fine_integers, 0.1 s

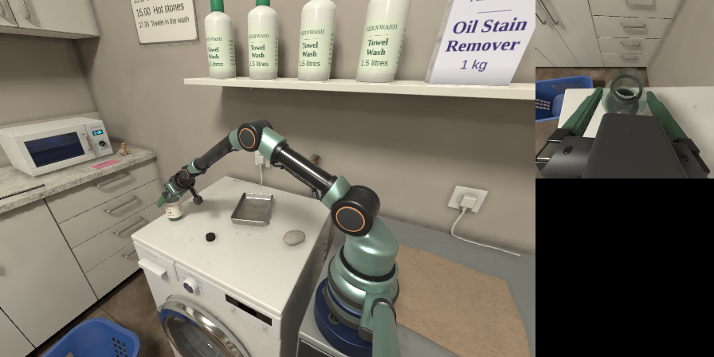R 697 -81 82, 71 -8 -70, -11 -99 0, 80. Camera 23 379 537, 42 -79 -45, -88 -47 0
69713,-8132,8222,28517,-1619,11937,8000

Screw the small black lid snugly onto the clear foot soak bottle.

69743,-8136,8180,28502,-1627,11941,8000
